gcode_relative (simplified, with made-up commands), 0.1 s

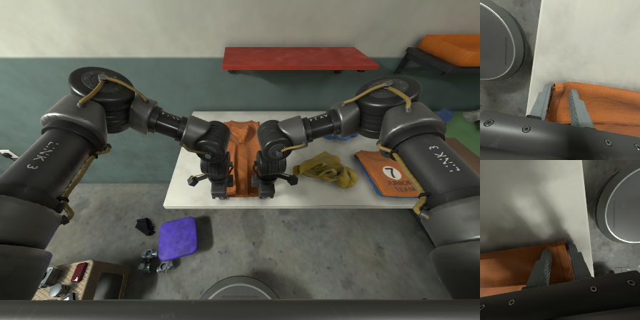R 470 -86 816, 12 1 -99, -99 -1 -12, 30. L 469 67 815, 12 0 -99, 99 1 12, 30. Base. Head 0 49. Camera 128 0 1391, 66 0 -75, 0 -100 0

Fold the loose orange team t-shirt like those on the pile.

T1 G91 G1 X1.6 Y-0.3 Z-0.1 A0.0 B0.0 C0.0 S24.3
T2 G91 G1 X1.2 Y0.7 Z-0.1 A0.0 B0.0 C0.0 S23.9
